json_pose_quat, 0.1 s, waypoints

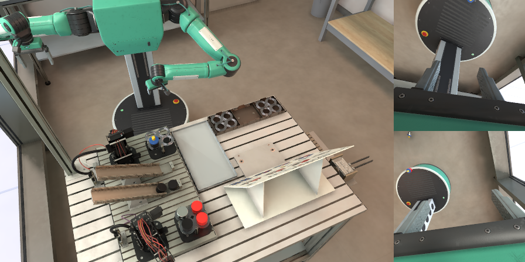R 294 -449 1059, -1 -1 -100, 0 -100 1, 110. L 286 64 771, -41 -12 -90, 30 -95 0, 66. Base. Camera 1523 53 1926, -61 12 -78, 21 98 -1
{"right": {"position": [0.294, -0.449, 1.059], "rotation": [0.004, 1.000, 0.000, -0.006], "gripper": 0.110}, "left": {"position": [0.286, 0.064, 0.771], "rotation": [0.031, 0.965, 0.147, -0.216], "gripper": 0.066}, "base": [0.000, 0.000, 0.000]}

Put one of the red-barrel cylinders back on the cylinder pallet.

{"right": {"position": [0.294, -0.449, 1.058], "rotation": [0.000, 1.000, 0.000, -0.001]}, "left": {"position": [0.284, 0.054, 0.671], "rotation": [0.016, 0.979, 0.182, -0.093]}}
